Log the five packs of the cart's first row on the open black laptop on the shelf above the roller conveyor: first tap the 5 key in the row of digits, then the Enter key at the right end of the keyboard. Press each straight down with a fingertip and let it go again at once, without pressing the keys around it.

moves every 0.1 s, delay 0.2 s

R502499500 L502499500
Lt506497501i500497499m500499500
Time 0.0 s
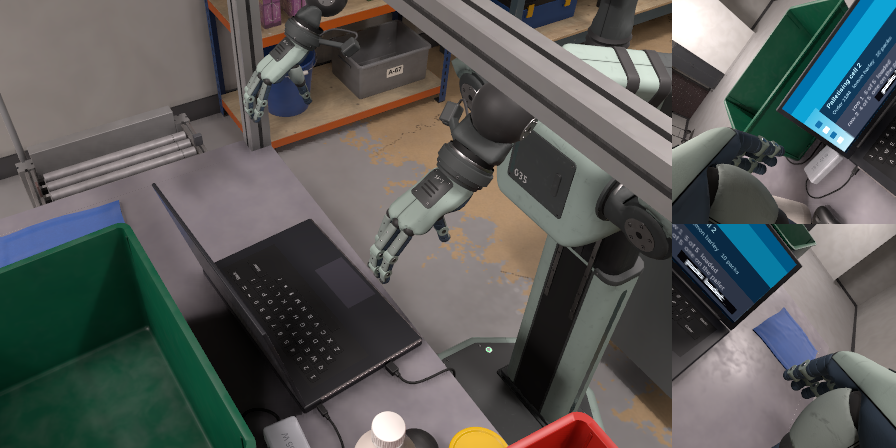C544 R478672492500600500413500451081t513490603i518589604m503590605r489590602e543627558 L524654392500600500587500549081t513510603i518411604m503411605r489410602e614618422

Lt531478501i501492497m500492499r500497499
Lt548452489i503480488m500481496r499489496
Lt542431472i504474481m500470487r497477488
L501500500t509426461i504477481m500472483r496475483
Lt488448470i502486487m500485490
Li501496496m500492493r499493493
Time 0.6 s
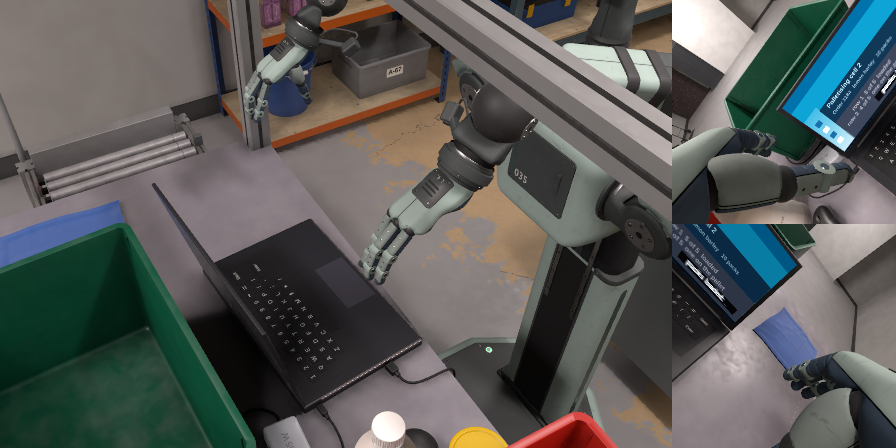C544 R478672492500600500413500451081t513490603i518589604m503590605r489590602e543627558 L524654392500600500587500549054t567454586i521390592m503385597r488392594e614618422

Lt488491496i501498498m500498498
Lt495502505i501506505m500521513r500510509
Lt492508510i502514511m501570513r503549518
Lt487514513i502521514m501589479r505582494
Lt482514509m501563453r505572458
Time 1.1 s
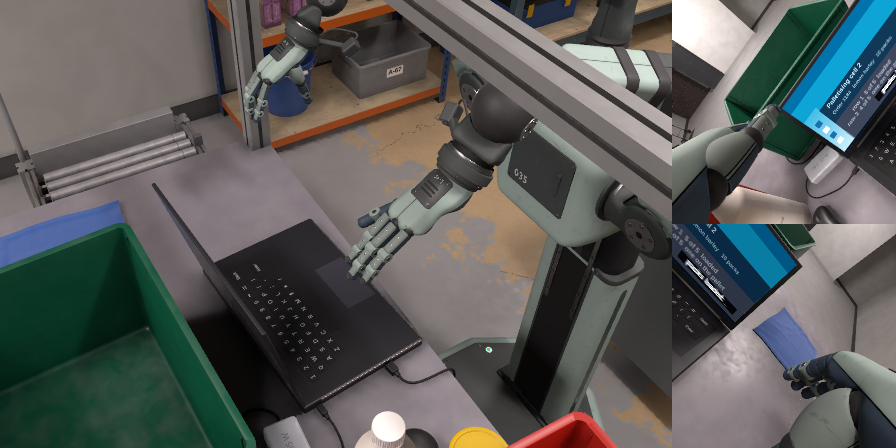C544 R478672492500600500413500451081t513490603i518589604m503590605r489590602e543627558 L524654392500600500587500549022t549416565i523384587m503378593r486383587e614618422

Lt485510505m500524455r502536449
Lt491504502i500506503
Lt497502500m500500493
Lt500503501r500499497
L501502501t500503500
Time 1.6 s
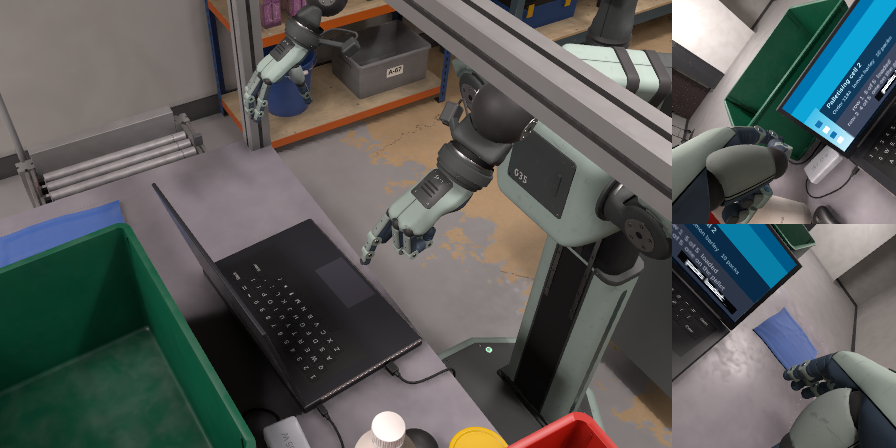C544 R478672492500600500413500451081t513490603i518589604m503590605r489590602e543627558 L524654392500600500587500549000t528432579i525406601m504467556r491469551e614618422

L499505502500501500500t500502500
L496510503500502500500
L493515504500503499500
L490521505501504498500
L488526506501504498500
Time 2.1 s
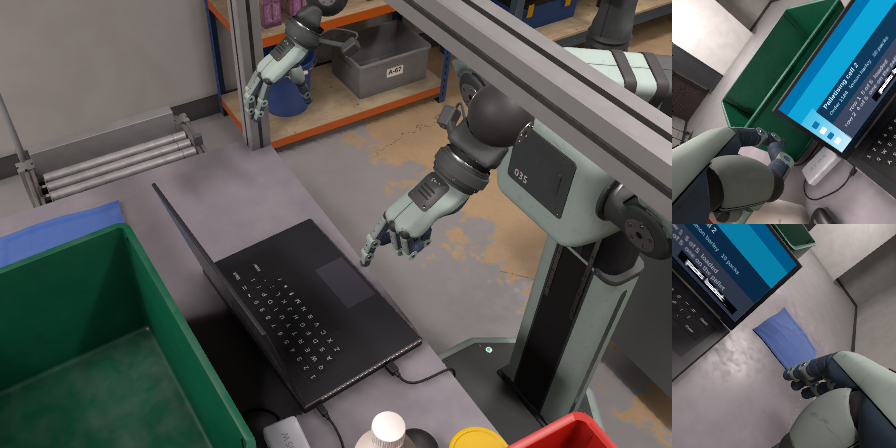C544 R478672492500600500413500451081t513490603i518589604m503590605r489590602e543627558 L522657393501600500588499547000t528434579i524408602m504466554r491468550e613619421

L486530507501505498500
L485532508501506499500
L484535508501506498500
L484536509501507498500
L483538510501507498500
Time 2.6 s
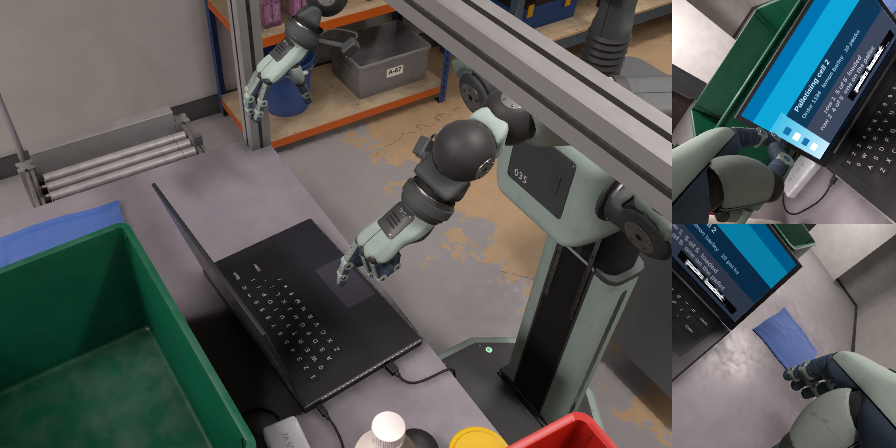C544 R478672492500600500413500451081t513490603i518589604m503590605r489590602e543627558 L514673396505600502592495538000t528435579i524408602m504466554r491468549e605622417

L482538510501507498500
L483538509500507498500
L484537508500506498500
L485534508501506498500
L486530507501506498500
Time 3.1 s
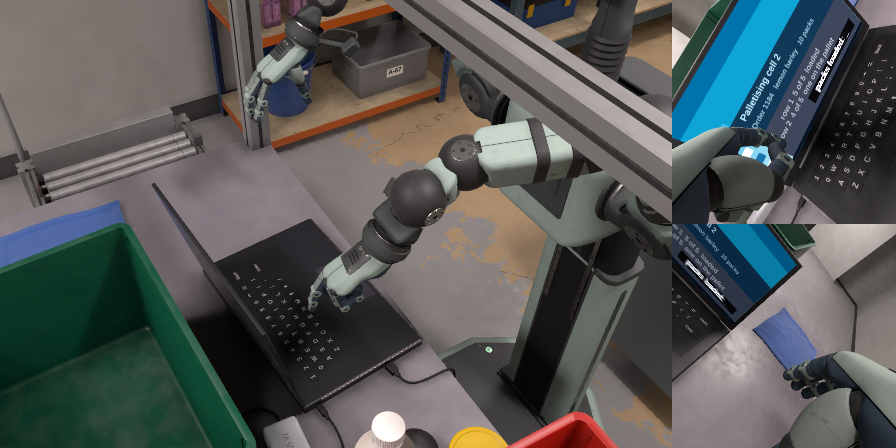C544 R478672492500600500413500451081t513490603i518589604m503590605r489590602e543627558 L504694401510599502596490526000t528435579i524408602m504466554r491468549e593630414

L488527506501505499500
L490522505501504499500
L493516504
L496510502500501500500
L499505501500501500500
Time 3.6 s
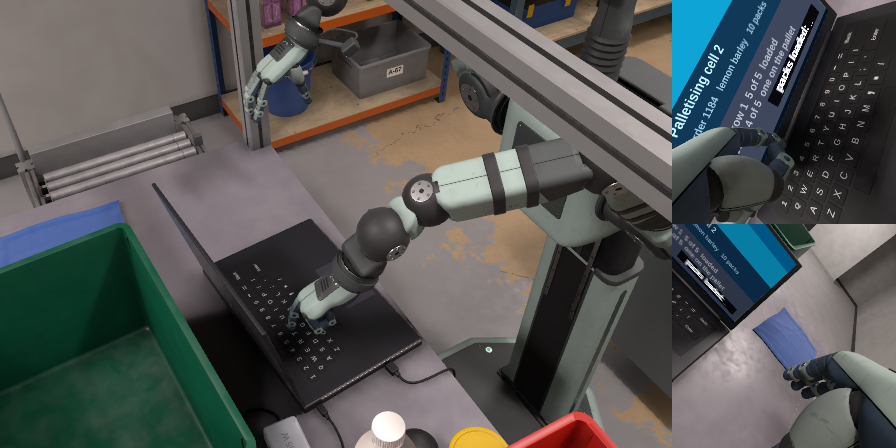C544 R478672492500600500413500451081t513490603i518589604m503590605r489590602e543627558 L497709404514599502598486517000t528435579i524408602m504466554r491468549e583637413

hold
hold
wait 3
L502498500
L503498500
hold
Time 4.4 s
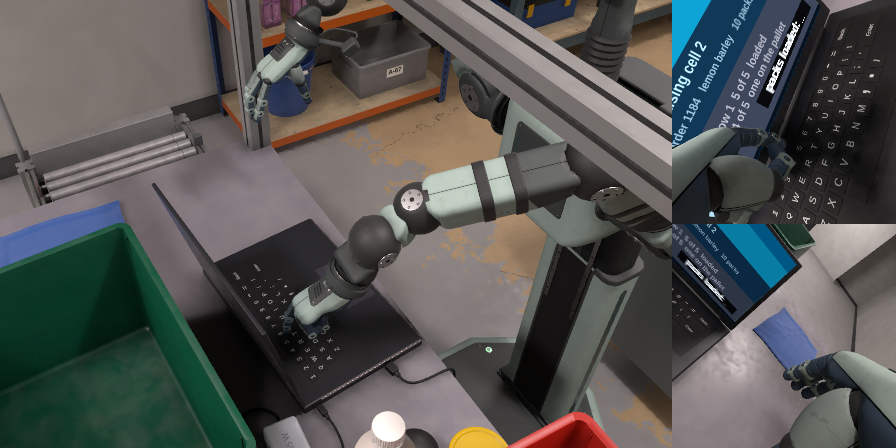C544 R478672492500600500413500451081t513490603i518589604m503590605r489590602e543627558 L496711405514599502598486516000t528435579i524408602m504466554r491468549e582638413

hold
hold
L501501500
hold
L501503501
L501504501
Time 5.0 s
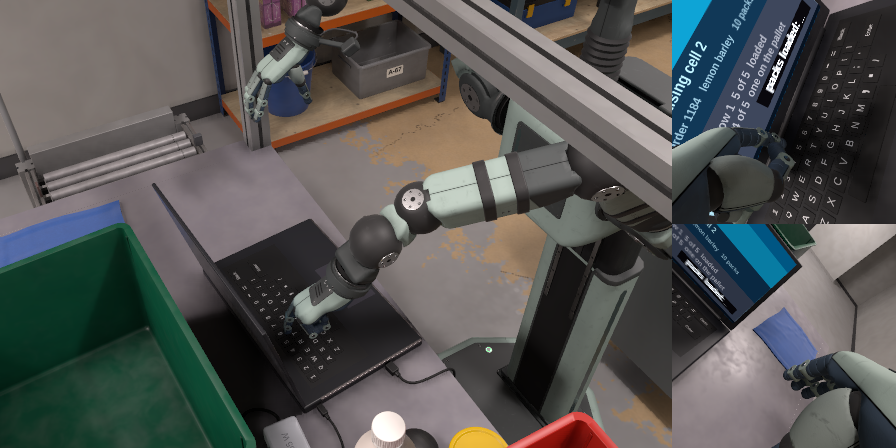C544 R478672492500600500413500451081t513490603i518589604m503590605r489590602e543627558 L496711405514599502598486516000t528435579i524408602m504466554r491468549e583638413

L501505501
L502505501
L502505500
L502505500
L501505500
